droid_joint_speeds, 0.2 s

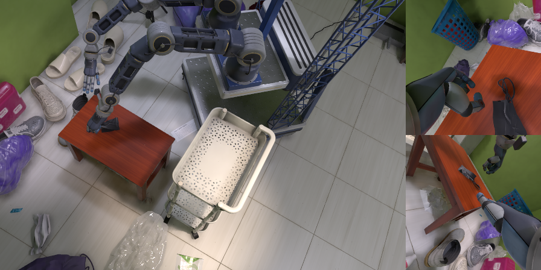R joints 29 103 62 47 -29 43 -83, 830 -99 373, 2 10 -99, 36 93 10, 27, tips 47 87 62, 22 122 80, 4 131 84, -14 119 85. L joints -13 78 -24 70 3 9 43, 857 181 415, -6 -4 -100, -83 -55 7, 8, tips 15 -25 90, 15 -54 91, 5 -37 62, -8 -34 56. Torso joints 257. Camera 794 878 1842, -25 -35 -90, -95 28 16

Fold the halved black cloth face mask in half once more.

[0.00, 0.00, 0.00, 0.00, 0.00, 0.00, 0.00, 0.67, 0.000, 0.000, 0.000, 0.000, 0.000, 0.000, 0.000, 0.000, 0.000, 0.000, 0.000, 0.000, -0.15, 0.10, -0.17, 0.00, 0.17, 0.13, 0.27, 0.82, -0.005, 0.025, 0.005, -0.004, -0.025, 0.000, 0.000, 0.000, 0.000, 0.000, 0.000, 0.000, 0.000]
